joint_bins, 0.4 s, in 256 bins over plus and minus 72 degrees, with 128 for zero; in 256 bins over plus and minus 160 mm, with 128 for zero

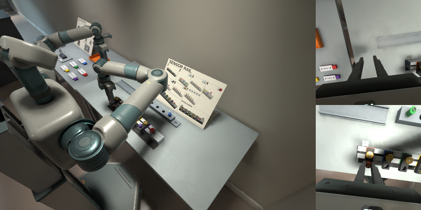R joints 91 -10 -89 107 -89 90 -63, 366 186 79, 0 0 -100, 0 -100 0, 20. L joints 101 72 -89 106 96 -100 34, 526 481 158, 0 0 -100, 0 -100 0, 38. Torso joints 653. Base. Camera 52 -587 814, 49 51 -71, 71 -70 -1

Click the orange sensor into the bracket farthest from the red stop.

128 128 128 128 128 128 128 75 128 128 128 128 128 128 128 75 128 128 128 128
